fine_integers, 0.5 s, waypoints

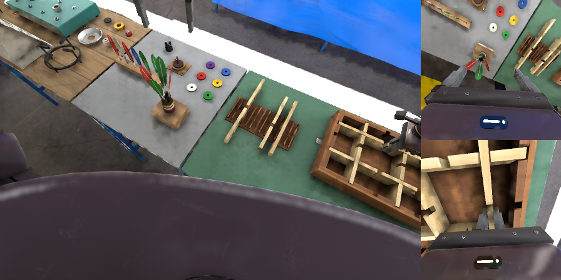R 484 -606 34, 0 0 -100, 93 -37 0, 12. L 564 196 365, 0 0 -100, 0 -100 0, 110. Base. Camera 117 8 659, 42 7 -91, 17 -99 0
48437,-60649,3435,-25981,-17657,-48,1168,56408,19560,36464,-31402,4,32,11000,0,0,0

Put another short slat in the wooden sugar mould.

48403,-60643,3368,-25990,-17691,64,2766,56385,19551,36471,-31413,2,16,11000,3,-22,-3
